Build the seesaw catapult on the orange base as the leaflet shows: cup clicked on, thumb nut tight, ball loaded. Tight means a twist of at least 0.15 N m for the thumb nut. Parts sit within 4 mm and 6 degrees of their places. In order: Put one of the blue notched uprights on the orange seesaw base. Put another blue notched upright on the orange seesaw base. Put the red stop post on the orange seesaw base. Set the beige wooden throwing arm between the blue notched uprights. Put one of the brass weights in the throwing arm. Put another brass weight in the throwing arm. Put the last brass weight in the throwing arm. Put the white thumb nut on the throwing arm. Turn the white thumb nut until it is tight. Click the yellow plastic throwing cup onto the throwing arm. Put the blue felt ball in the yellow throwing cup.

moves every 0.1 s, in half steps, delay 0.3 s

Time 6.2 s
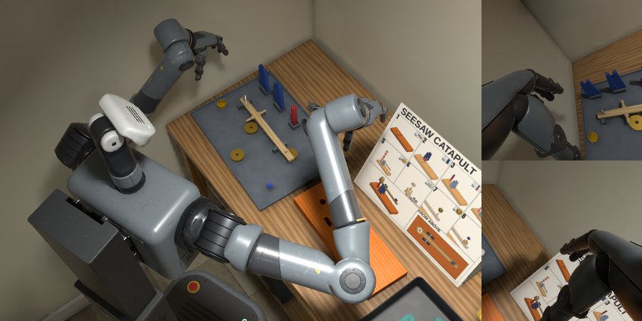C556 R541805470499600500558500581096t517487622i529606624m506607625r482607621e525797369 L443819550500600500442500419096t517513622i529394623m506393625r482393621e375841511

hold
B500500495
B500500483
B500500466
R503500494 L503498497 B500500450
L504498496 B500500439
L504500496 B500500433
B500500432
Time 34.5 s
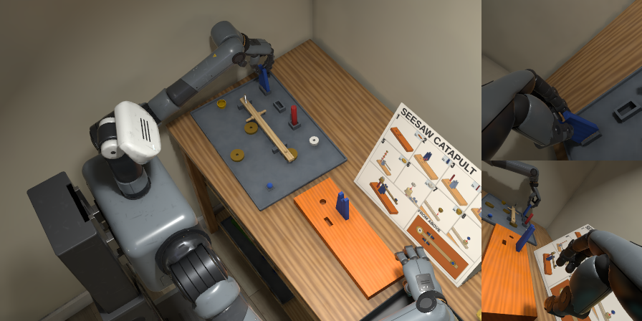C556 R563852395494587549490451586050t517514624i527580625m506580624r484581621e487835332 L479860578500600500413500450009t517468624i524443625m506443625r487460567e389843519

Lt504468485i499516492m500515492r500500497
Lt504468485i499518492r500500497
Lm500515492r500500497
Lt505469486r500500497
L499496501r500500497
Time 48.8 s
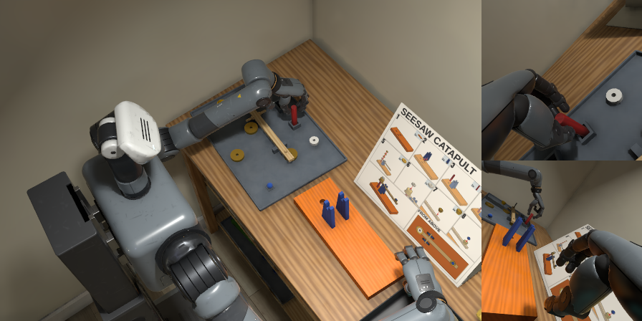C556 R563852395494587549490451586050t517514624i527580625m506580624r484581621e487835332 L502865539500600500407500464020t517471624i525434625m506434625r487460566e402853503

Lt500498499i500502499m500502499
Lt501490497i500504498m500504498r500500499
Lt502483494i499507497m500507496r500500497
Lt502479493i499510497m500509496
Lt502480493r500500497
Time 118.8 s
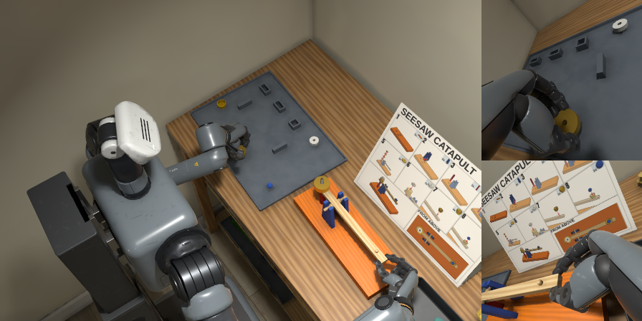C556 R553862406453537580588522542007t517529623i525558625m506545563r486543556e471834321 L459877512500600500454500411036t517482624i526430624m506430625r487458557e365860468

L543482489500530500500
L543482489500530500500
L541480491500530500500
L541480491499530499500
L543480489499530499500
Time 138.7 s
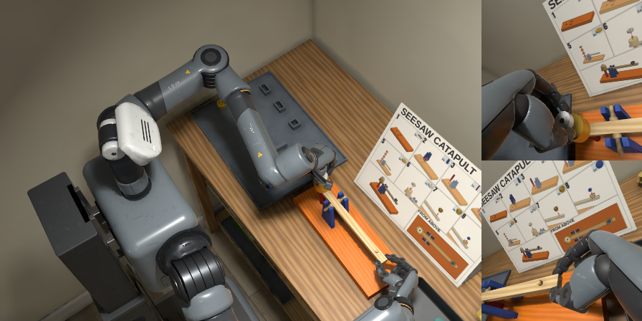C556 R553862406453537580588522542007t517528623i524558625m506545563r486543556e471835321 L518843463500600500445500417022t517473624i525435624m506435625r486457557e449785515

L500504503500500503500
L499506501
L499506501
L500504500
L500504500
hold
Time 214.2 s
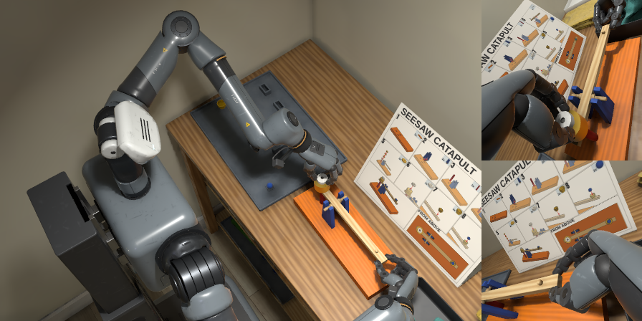C556 R553862406453537580588522542007t517528623i524558625m506545563r486543556e471834321 L518847463500600500403500523022t517473624i525434625m506435625r486457557e432764526

L500500500501538501500
L500500500500542503500
L500500500500544500500
L501500501501544499500e506508500
L500500500500544500500
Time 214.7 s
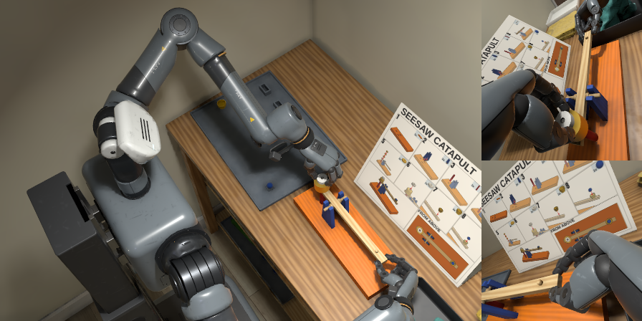C556 R553862406453537580588522542007t517528623i524558625m506545563r486543556e471834321 L517847463500600501411499545022t517473624i525434625m506435625r486457557e432759524

L499500501499546501500t501483496i499507498m500510496
L499500501500546500500t501482495m500510495
L499500499500546500500
L499500496501546501500i499508498
L499500499500546500500
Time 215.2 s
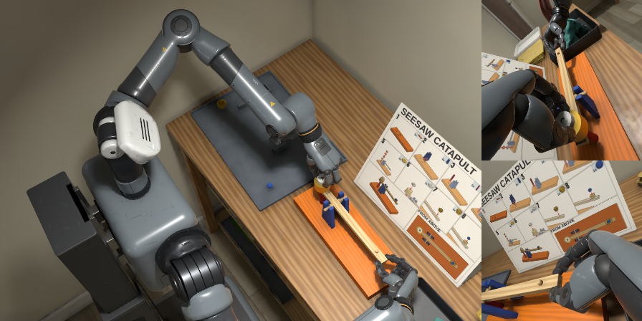C556 R553862406453537580588522542007t517528623i524558625m506545563r486543556e471834321 L518847463500600500437500577022t518473624i525434625m506436625r486457557e434763525

L500500500499542501500e520530489
L500500500500536500500
L500500500500526500500t498482495
L500500500500518500500
hold
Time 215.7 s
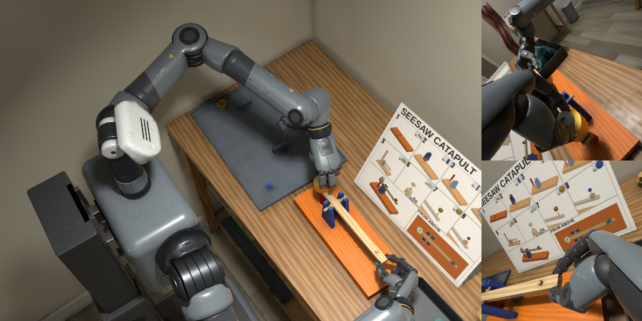C556 R553862406453537580588522542007t517528623i524558625m506545563r486543556e471834321 L517847463500600500474500597022t519473624i525434625m506436624r486457557e438776525

hold
L499500499501504501500
L499500499501506501500t497476492i499511497m500512495
L500500500500510500500t497475491i499511496
L500500500499516499500
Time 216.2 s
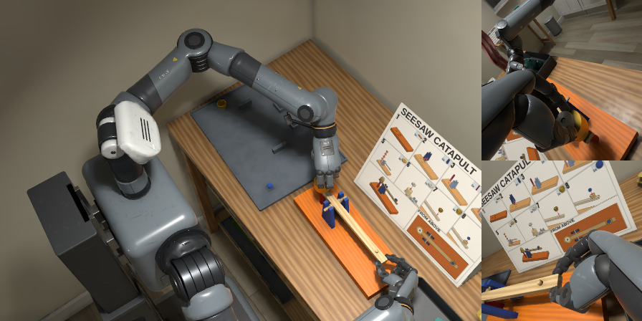C556 R553862406453537580588522542007t517528623i524558625m506545563r486543556e471834321 L518847463500600500488500599022t520473624i525434625m506436624r486457557e440779524

L500498500500520500500m500513495
L500498500500524500500
L500498497500524500500
L500498497500524500500
L499500499500524500500
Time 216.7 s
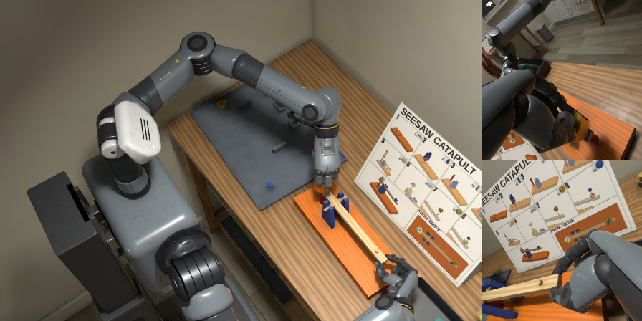C556 R553862406453537580588522542007t517528623i524558625m506545563r486543556e471834321 L517847463500600500499500600021t518473623i525435624m506436624r486457557e442781522

L499500499500524500500e516502482
L500498500500522500500
L500498500500518500500
L499500499500512500500
L499498499500508500500t500478493i499511497m500511495
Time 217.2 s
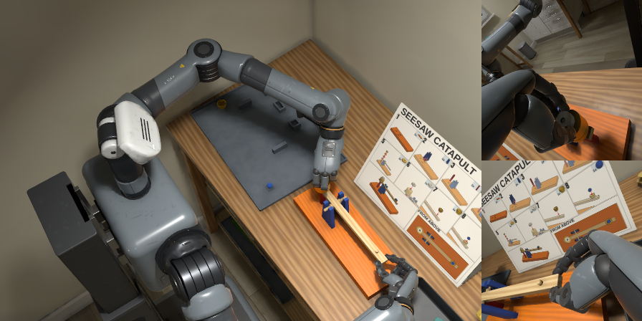C556 R553862406453537580588522542007t517528623i524558625m506545563r486543556e472834321 L517848463500600500521500598021t518473624i525435624m506436624r486457557e446783518

Lt500476492i499512497m500512495
L500500500
hold
hold
L500498500500504500500t501472489i499515495m500514493
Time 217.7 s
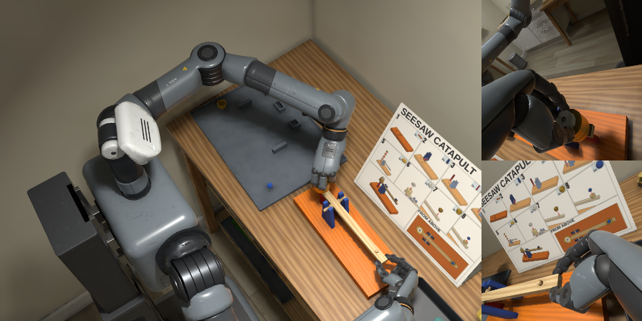C556 R553862406453537580588522542007t517528623i524558625m506545563r486543556e472834321 L517847463500600500531500595021t516472623i525434624m506437624r486457557e448784516

L500498500500506500500t502468488i499516495m500515493
L499500499500510500500t502468487i499517494m500516492
L497500500500516500500
Rt503516496 L499498499501518499500
L500498500501520499500
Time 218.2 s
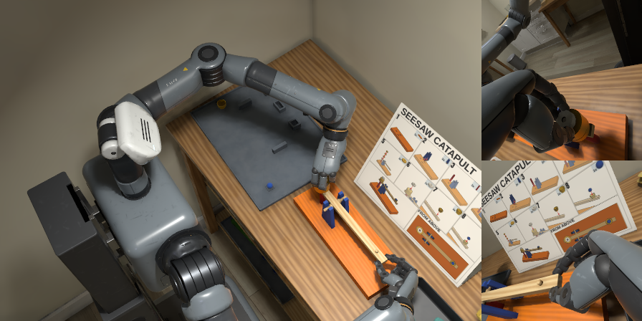C556 R553862406453537580588522542007t517528623i524558625m506545563r486543556e472834321 L518847463500600500532500595020t516472623i525434624m506437624r486457557e449784515

L500500500500522500500
L499500501500524500500e517498480
L497498500500524500500
L497500500501522501500
L499500501501522501500
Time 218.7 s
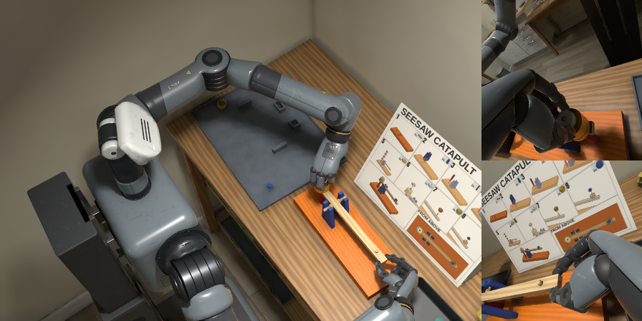C556 R553862406453537580588522542007t516528623i524558625m506545563r486543556e471834321 L518847463501600500548500588020t518472623i525434624m506438624r486457557e451786512

L500498500500522500500
L500498500500520500500
L499498501500518500500
L497498500500514500500
L499498501501508499500
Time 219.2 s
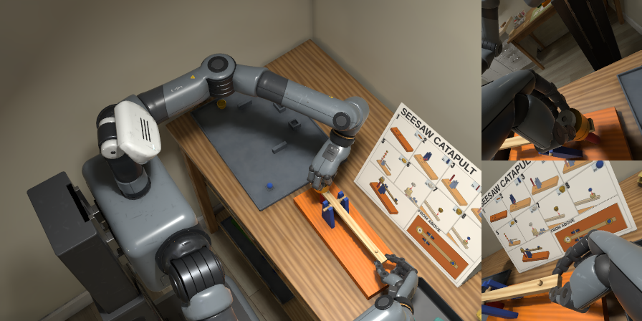C556 R553862406453537580588522542007t517528623i524558625m506545563r486543556e471834321 L518847463500600500565500576020t519472623i525433624m506438624r486457557e455786506

Lt498469487i499518494m500514493
L497500500500504500500
hold
L497498500
Lt497469487
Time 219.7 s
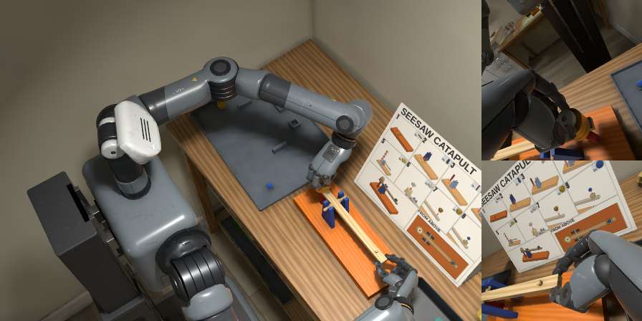C556 R553862406453537580588522542007t517528623i524558625m506545563r486543556e471834321 L518847463500600500571500570020t519472623i525433624m506438623r486457557e456786504

L499498501500504500500
L499498501500506500500
L497498500500510500500
L497498500500514500500
L497500500500518500500
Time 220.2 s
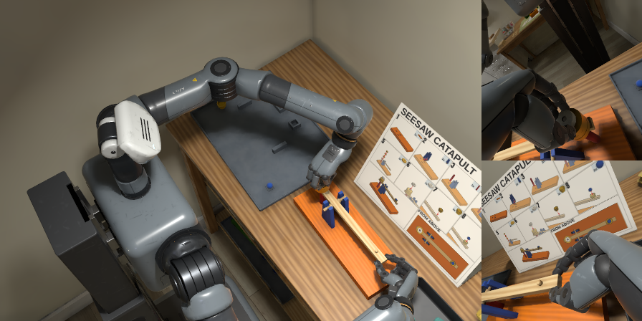C556 R553862406453537580588522542007t517528623i524558625m506545563r486543556e471834321 L518847463500600500572500569020t519472623i525433624m506438624r486457557e456786504

L499500501500518500500
L499498501500518500500
L499498501500516500500t496469487e507492487
L497498500500512500500
L497498500500508500500
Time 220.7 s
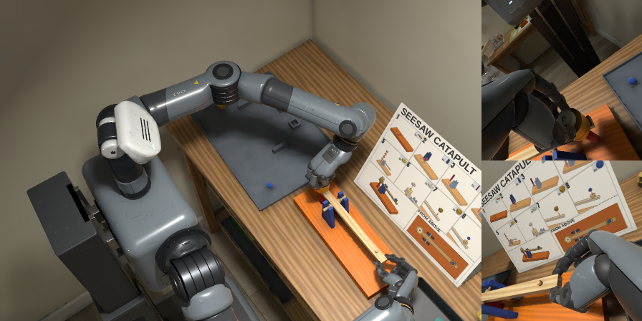C556 R553862406453537580588522542007t517528623i524558625m506545563r486543556e471834321 L518847463500600500581500559020t519472623i525433624m506438623r486457557e458787501

hold
L499500501
hold
hold
Lt497476492i499514496m500511495
Lt498492498i500505499m500504499
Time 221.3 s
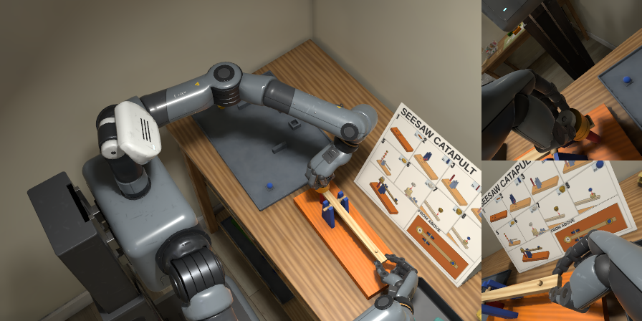C556 R553862406453537580588522542007t517528623i524558625m506545563r486543556e471834321 L518847463500600500584500554020t519472623i525434624m506438624r486457557e459786499

Lt500501500i500499500m500499500
Lt500501500i500499500
Lt499501500i500498500m500498500
Lt499501500i500498500m500498500
Lt499505500i501494500m500493500r500501502
Lt498511499i501489500m500486500r500501505
Lt498510500i501492500m500487500r500502506
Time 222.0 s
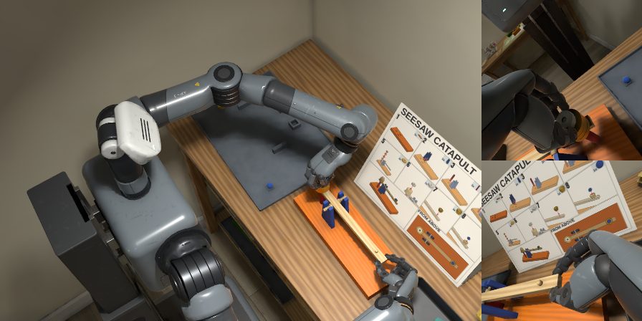C556 R553862406453537580588522542007t517528623i524558625m506545563r486543556e472834321 L517847463500600500585500553025t519475624i525431625m506435624r486457557e459786499

Lt499505500i500496500m500493500r500502506
Lt499501500r500501505
hold
L500498500r500500502
Rt505516495 L500492500
